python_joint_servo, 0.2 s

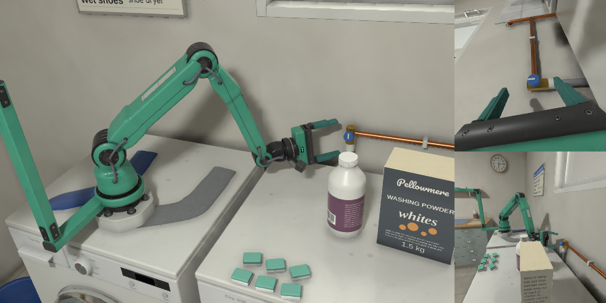R joints -37 48 112 -75 -96, 505 379 126, 80 60 7, 12 -5 -99, 92. Camera 789 -778 823, -42 75 -52, 90 43 -9
arm.servo_j([-0.643, 0.846, 1.961, -1.303, -1.683])
arm.gripper.move(0.092)

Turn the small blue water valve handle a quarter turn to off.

arm.servo_j([-0.643, 0.610, 2.078, -0.961, -1.681])
arm.gripper.move(0.105)
